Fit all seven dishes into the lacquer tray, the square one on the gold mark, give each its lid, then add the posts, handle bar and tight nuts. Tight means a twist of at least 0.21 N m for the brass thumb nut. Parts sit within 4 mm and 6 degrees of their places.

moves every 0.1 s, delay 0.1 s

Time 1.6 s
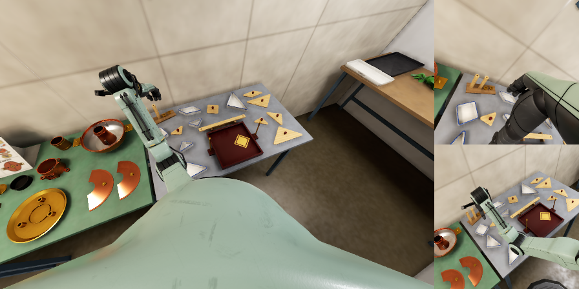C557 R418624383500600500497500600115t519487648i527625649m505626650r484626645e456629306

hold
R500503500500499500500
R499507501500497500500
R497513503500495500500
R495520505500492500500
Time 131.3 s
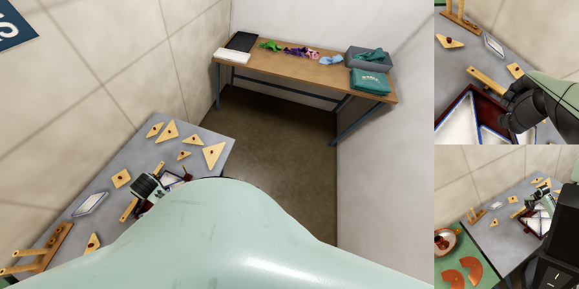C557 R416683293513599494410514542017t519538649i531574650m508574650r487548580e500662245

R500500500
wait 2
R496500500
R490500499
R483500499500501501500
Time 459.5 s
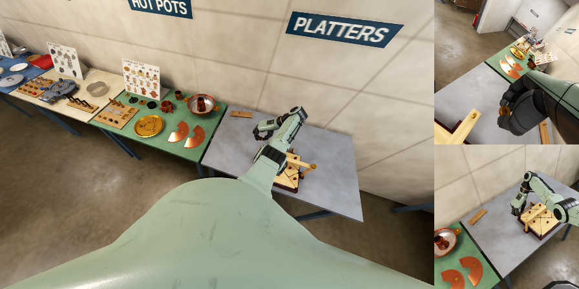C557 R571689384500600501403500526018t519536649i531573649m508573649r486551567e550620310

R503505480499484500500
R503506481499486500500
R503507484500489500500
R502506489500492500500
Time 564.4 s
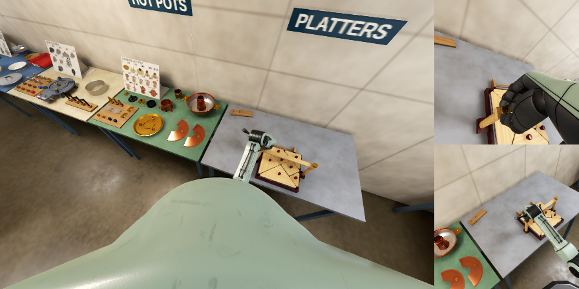C557 R572697368500600500584500554009t516543647i531569649m507572648r486551568e513657273

hold
R502500501500503500500
R502500501500505500500t514530488i497486495m500487494
R501500501500507500500
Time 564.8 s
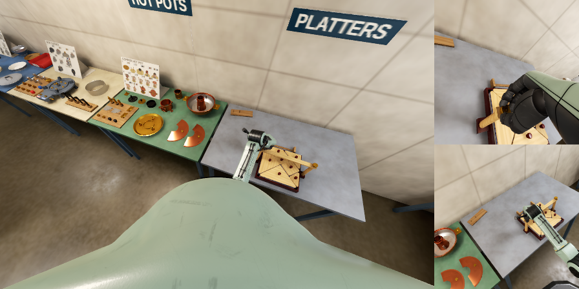C557 R572697368500600500585500552008t516543647i531569649m507571648r486551568e513657274

R501500501500509500500
R502500501500510500500
R502499501499510500500
R502499501499508500500t515530487i496486494
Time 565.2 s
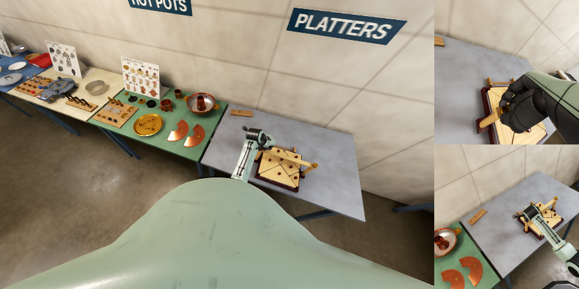C557 R572697368500600500591500542007t516543647i532569649m507571648r486551568e513656276

R502500501500506500500
R502500501500504500500
hold
Rt517530487i495486494
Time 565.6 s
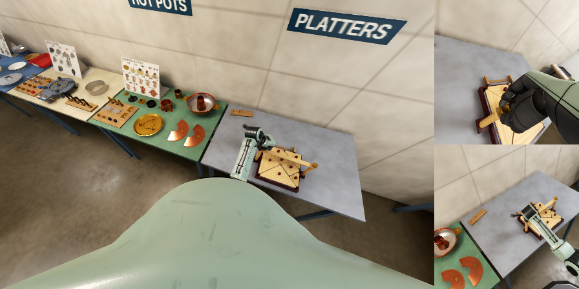C557 R572697368500600500594500535007t516544647i532569649m507571648r486551568e513656277

hold
Rt517527488i496487494m501490495
Rt516520492i497490496m501493497
Rt513514495i497493497m501496498
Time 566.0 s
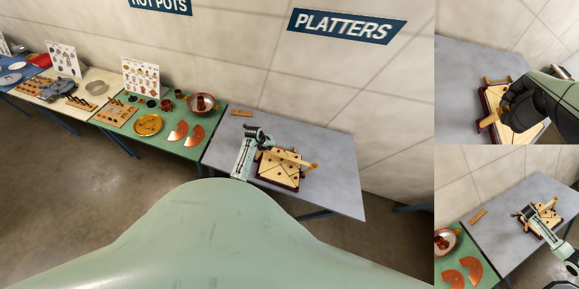C557 R572697368500600500594500535008t516543647i531569649m506571648r486551568e513656277

Rt510511497i498494498m500497499
Rt504509497i498496498m500498499
Rt498507498i499498499m500499499
Rt498506499i499499500m501500500
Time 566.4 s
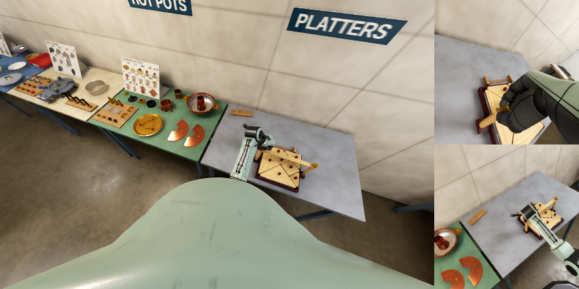C557 R572697368500600500594500534011t525541648i530570649m507572648r486551568e513656278

Rt498504499
Rt500502500i500499500m500499500
Rt501500500i500500499m499500500
hold
R501500499t500500499i500501500m500501500
Rt500500499i500501500m500502500
Rt500498499i500503500m500504500
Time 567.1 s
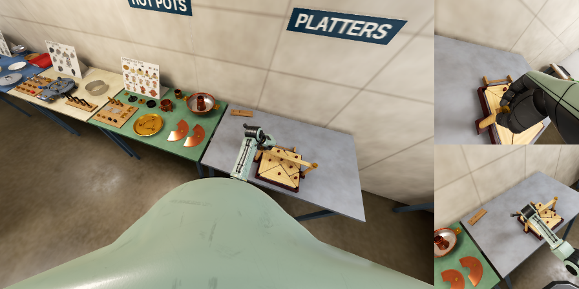C557 R572696368500600500594500534015t525538649i531572649m507572648r486551568e513656278

Rt498493499i500508500m501508500r500499503
Rt496488500i500513501m501510501r500498507
Rt496491501i500510501r500497508
Rt497496501i500505501r500498508
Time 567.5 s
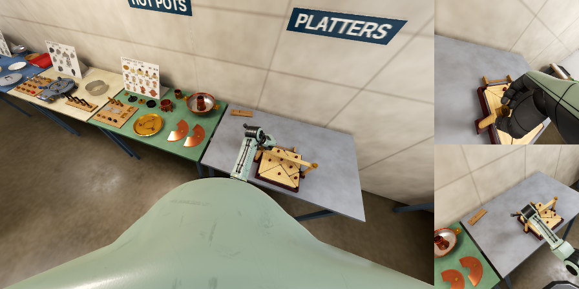C557 R572696368500600500594500534034t522529648i531582649m507582649r486550572e513656278

hold
Rr500500503
Rt499500500
Rr500500501
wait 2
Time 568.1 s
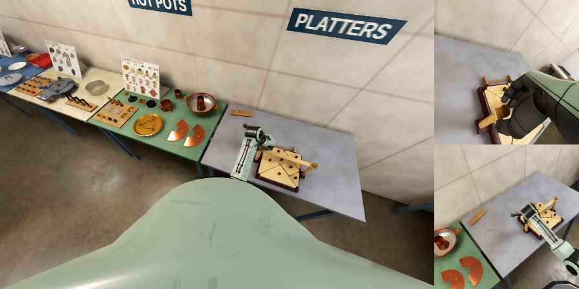C557 R572696368500600500594500534038t520527649i531585650m508584649r486548579e513656278

R500495500t500497500i500503500m501504501
R500489500t500493500i500507500m501508501
R500482500t500490500i500509500m500510500
R499476498t500489500i500510500m500511500
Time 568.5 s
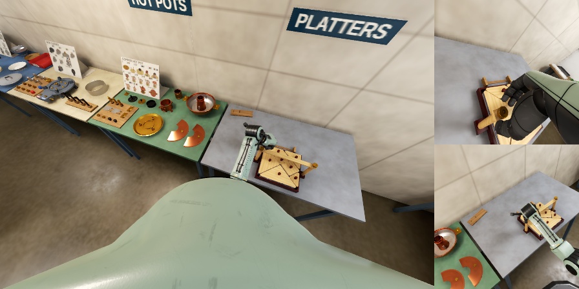C557 R572693368500600500594500534048t520523649i531590650m508590650r486548579e513656278

R496470490t500489500i500511500m500511500
R492470479t500489500i500511500m500511500
R487477468t500489500i500511500m500511500
R483484460t500489500i500511500m500511500
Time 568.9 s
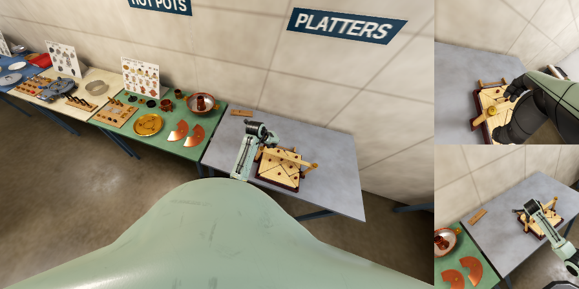C557 R570681362500600500594500534075t519509649i531604650m508604650r486548579e512656277

R483488460t500489500i500511500m500511500
R485491464499499500500t500489500i500511500m500511500
R489493470t500489499i499508500m500510500
R493494476t500490499i500508499m500509500
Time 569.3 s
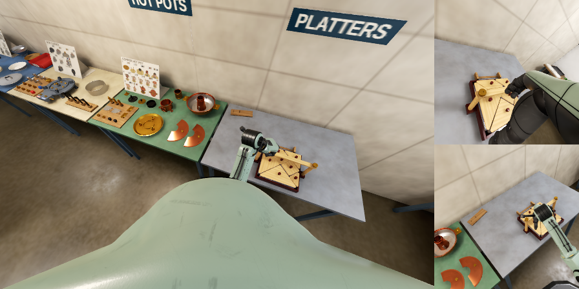C557 R564676347501600501594499535101t519497649i531617650m508616650r486548579e508660265

R495496482t500494499i500505499
R496498489i500503499
R497499495
R499500499
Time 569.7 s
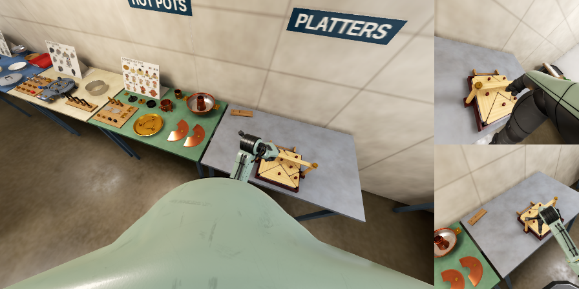C557 R561674339500600500594500535115t519487647i531625649m508625650r486548579e505661258

hold
hold
hold
hold
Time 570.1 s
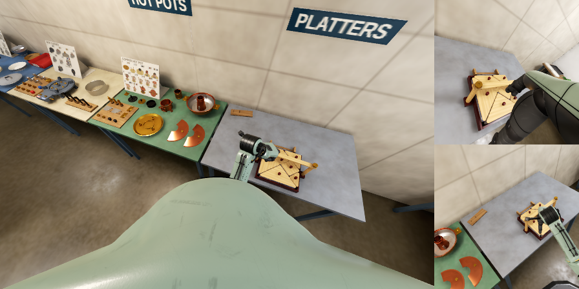C557 R561674339500600500594500535115t519487647i530622650m508625650r486548579e505661258

hold
hold
hold
hold
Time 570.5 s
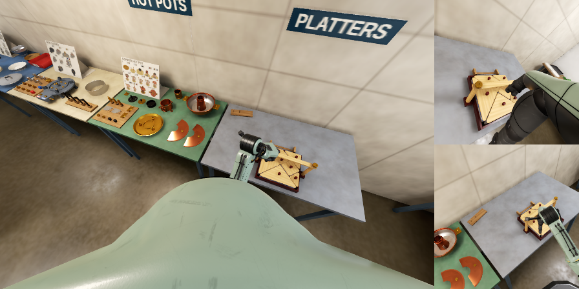C557 R561674339500600500594500535115t519487647i530622650m508625650r486548579e505661258

hold
hold
hold
hold
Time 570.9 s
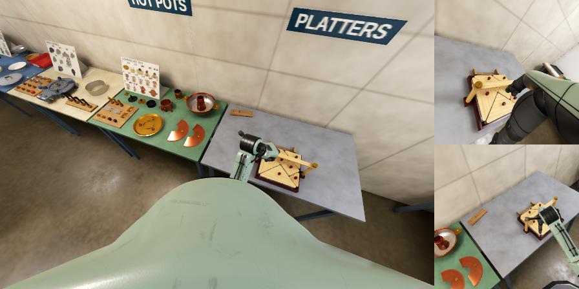C557 R561674339500600500594500535115t519487647i530622650m508625650r486548579e505661258

done
